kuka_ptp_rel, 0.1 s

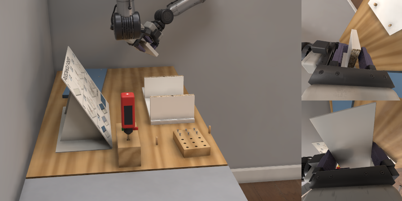R joints 9 46 -75 109 31 -21 77, 227 -88 974, 18 71 -68, -16 -67 -73, 93. L joints -13 10 -42 105 38 -69 21, 186 -57 987, -16 -66 -73, 18 71 -68, 42. Torso joints 744. Base. Camera -1131 1452 1477, 61 -71 -36, -76 -65 -1

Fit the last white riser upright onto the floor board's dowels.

R: GRIP(53.6)
L: PTP_REL {A1 0.10, A2 -0.03, A3 0.01, A4 -0.19, A5 0.07, A6 0.07, A7 -0.08}
